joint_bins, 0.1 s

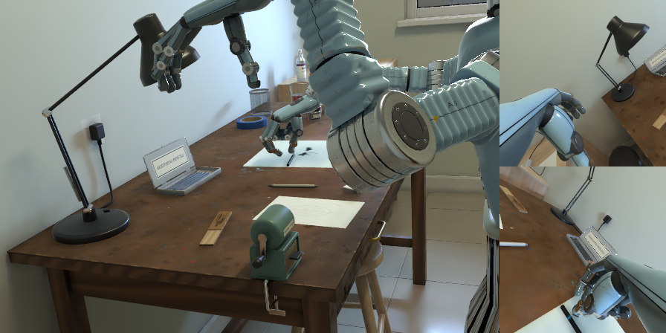R joints 39 69 -15 83 91 -54 -27, 642 -336 46, -1 0 -100, 84 54 0, 18, tips 17 72 126, 26 106 127, 6 107 127, -9 63 72, -21 61 62. L joints 48 82 26 114 80 -107 31, 485 351 357, 0 0 -100, -100 0 0, 108, tips 16 -23 126, 25 -155 127, 7 -155 127, -11 -156 122, -28 -156 103. Torso joints 247. Camera 84 1124 483, 40 -87 -29, -92 -39 -10

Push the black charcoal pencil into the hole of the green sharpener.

123 131 127 136 117 134 148 43 128 128 128 128 128 128 128 128 128 128 128 128 128 128 128 128 128 128 128 128 128 128 255 128 128 128 128 128 128 128 128 128 128 128 128 128 128 128 128
